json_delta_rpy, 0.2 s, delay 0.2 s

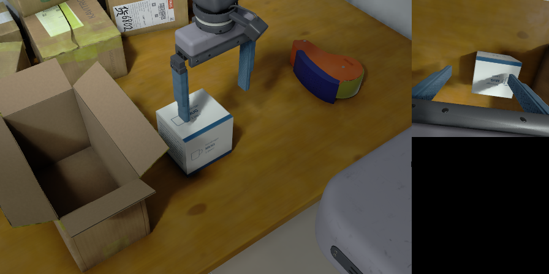R 473 71 133, 0 0 -100, -3 100 0, 128. Camera -31 435 723, 55 -37 -75, -57 -82 -1

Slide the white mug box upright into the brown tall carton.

{"arm": {"position": {"x": 0.0, "y": 0.1, "z": 0.0}}}
